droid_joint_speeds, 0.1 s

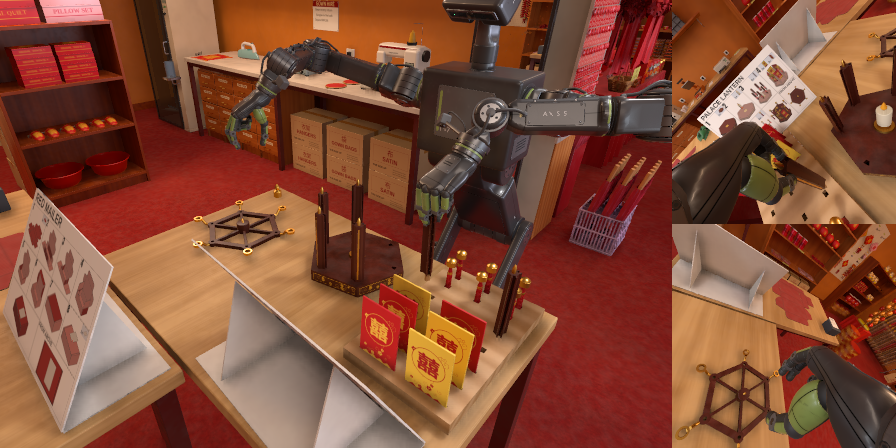R joints 126 66 -117 101 71 -76 66, 523 -399 244, 1 1 -100, 86 -51 0, 52, tips 15 13 124, 24 81 126, 6 80 125, -10 40 66, -21 39 59. L joints 114 51 -107 117 74 -61 56, 485 155 202, 0 0 -100, -96 29 0, 6, tips 15 -31 124, 16 -59 126, 6 -45 63, -10 -42 56, -22 -42 51. Torso joints 409. Base. Camera 1169 531 626, -63 -59 -50, -68 73 0

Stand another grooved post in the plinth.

[0.02, 0.00, 0.01, -0.01, 0.02, -0.02, -0.02, 0.46, 0.000, 0.000, 0.000, 0.000, 0.000, 0.000, 0.000, 0.000, 0.000, 0.000, 0.000, 0.000, 0.000, 0.000, 0.000, 0.02, -0.16, -0.06, -0.16, 0.76, 0.56, -1.44, 1.00, 0.000, 0.000, 0.000, 0.000, 0.000, 0.000, 0.000, 0.000, 0.000, 0.000, 0.000, 0.000, 0.000, 0.000, 0.000, -0.009, 0.000, 0.000, 0.00]
